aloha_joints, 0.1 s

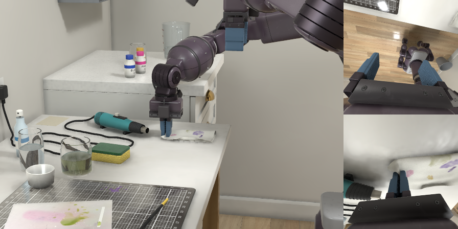R joints 94 39 -80 82 78 -75 154, 704 -44 14, 0 0 -100, -100 -2 0, 3. L joints 70 99 -16 135 -64 102 -117, 467 306 352, 0 0 -100, 0 -100 0, 94. Torso joints 141. Camera 358 1587 556, 19 -94 -28, -98 -20 0
[1.217, 1.729, -0.284, 2.351, -1.109, 1.772, -2.046, 1.00, 1.634, 0.678, -1.397, 1.435, 1.365, -1.313, 2.683, 0.04, 0.141]

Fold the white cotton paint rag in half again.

[1.214, 1.727, -0.287, 2.351, -1.112, 1.771, -2.047, 1.00, 1.647, 0.689, -1.407, 1.461, 1.372, -1.321, 2.702, 0.04, 0.142]
